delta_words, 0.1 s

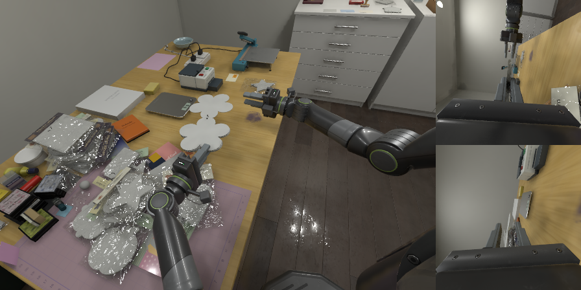R 85 455 673, -87 3 49, 14 97 18, 28. L -65 454 411, 47 -1 88, 5 100 -2, 7. Camera 1352, -5 73 69, 100 6 0

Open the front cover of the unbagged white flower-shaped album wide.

R right 0 L left 33 near 33 tipnear 1 ccw 2 close 1
